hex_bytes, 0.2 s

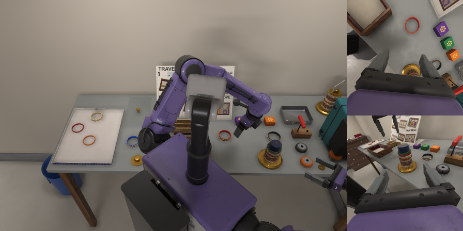R 576 981 641, -69 21 69, 71 0 71, 94. L 301 928 820, -14 97 21, 76 -3 65, 81. Base. Camera 1858, -2 71 70, 100 2 0

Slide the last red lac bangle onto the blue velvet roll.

8008008008008008000009FE6F98B28317CB6EB222800800800
